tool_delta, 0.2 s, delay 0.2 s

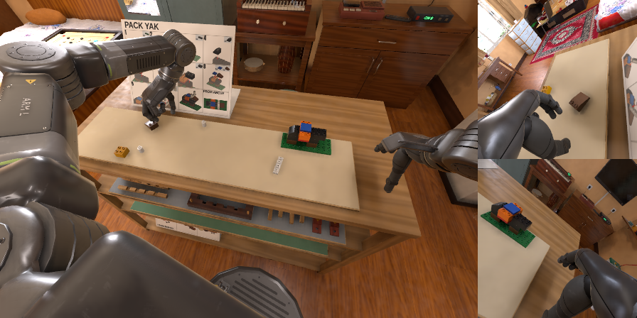R 343 422 276, 0 100 0, 24 0 97, 96, tips 15 -12 123, 21 106 124, 4 106 125, -13 107 122, -28 104 102. L -270 451 527, 0 100 0, 89 0 46, 44, tips 15 -17 125, 24 -76 125, 6 -76 125, -10 -40 66, -22 -39 60. Base. Head 28 50. Camera 533, -3 81 59, 100 3 0

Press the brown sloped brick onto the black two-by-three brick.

R500500501500500500500t500500500 L543446519500500463501t500500500i500500500m500500500r499500500l500500500 B500500500
